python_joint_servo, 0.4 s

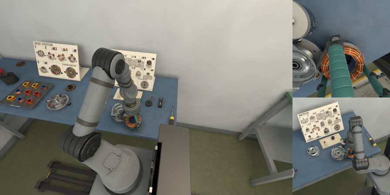R joints 18 88 43 124 -4 14 -30, 123 -345 34, 0 -1 -100, -98 -19 0, 113. Torso joints 855. Base. Camera -46 92 815, 12 -64 -76, -98 -18 0
arm.servo_j([0.307, 1.544, 0.750, 2.166, -0.070, 0.253, -0.528])
arm.gripper.move(0.113)
torso.move(0.855)
base.move(0.000, 0.000, 0.000)

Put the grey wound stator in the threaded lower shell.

arm.servo_j([0.324, 1.560, 0.707, 2.186, -0.072, 0.277, -0.569])
arm.gripper.move(0.080)
